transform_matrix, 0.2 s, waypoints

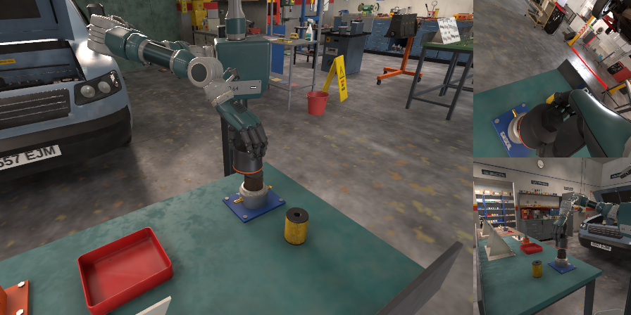R 519 -32 185, 0 0 -100, 63 77 0, 71, tips 15 4 125, 22 92 125, 3 89 125, -13 83 122, -28 87 109. Base. Camera 1160 -119 531, -86 8 -50, 11 99 -3
matrix: -0.774 0.633 0.000 0.519 0.633 0.774 -0.001 -0.032 -0.001 -0.001 -1.000 0.185; gripper: 0.071; thumb: 0.015 0.004 0.125; index: 0.022 0.092 0.125; middle: 0.003 0.089 0.125; ring: -0.013 0.083 0.122; little: -0.028 0.087 0.109
base: 0.000 0.000 0.000

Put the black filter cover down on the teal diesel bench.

matrix: -0.722 0.692 0.000 0.526 0.692 0.722 0.000 -0.086 0.000 0.000 -1.000 0.184; gripper: 0.056; thumb: 0.018 0.041 0.120; index: 0.021 0.066 0.124; middle: 0.005 0.080 0.124; ring: -0.013 0.084 0.122
